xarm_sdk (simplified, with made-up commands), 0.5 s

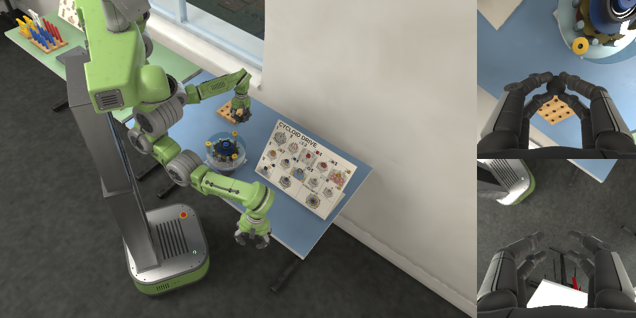R 284 -519 354, -1 0 -100, 85 -52 -1, 34, tips 18 -25 146, 18 25 147, -18 25 146, -18 -25 146. L 511 195 177, 2 0 -100, -99 16 -2, 8, tips 19 11 146, 18 -13 146, -18 -12 145, -18 10 146. Base. Camera 17 -1002 1462, 24 58 -78, 94 -34 4
right.set_servo_cartesian([284.0, -519.4, 354.3, -179.7, 0.4, 58.3])
right.set_gripper_position(230)
right.move_thumb(18.4, -24.9, 146.5)
right.move_index(18.4, 25.2, 146.7)
right.move_middle(-18.4, 24.7, 146.4)
right.move_ring(-18.4, -24.8, 146.3)
left.set_servo_cartesian([511.4, 195.1, 176.9, -178.9, 0.1, -99.0])
left.set_gripper_position(53)
left.move_thumb(19.0, 10.7, 145.6)
left.move_index(18.4, -13.2, 145.8)
left.move_middle(-18.4, -12.1, 145.4)
left.move_ring(-18.4, 10.2, 145.9)
base.move(0.0, 0.0, 0.0)

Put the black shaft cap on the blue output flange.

right.set_servo_cartesian([283.7, -519.4, 354.4, -179.8, 0.4, 58.3])
right.set_gripper_position(228)
right.move_thumb(18.2, -25.1, 146.1)
right.move_index(18.4, 25.7, 147.2)
right.move_middle(-18.4, 25.0, 146.5)
right.move_ring(-18.4, -25.0, 146.3)
left.set_servo_cartesian([451.9, 132.4, 213.7, -179.5, 0.0, -98.2])
left.set_gripper_position(68)
left.move_thumb(18.1, 11.9, 146.1)
left.move_index(18.4, -13.8, 145.3)
left.move_middle(-18.4, -13.2, 145.5)
left.move_ring(-18.4, 10.8, 145.5)
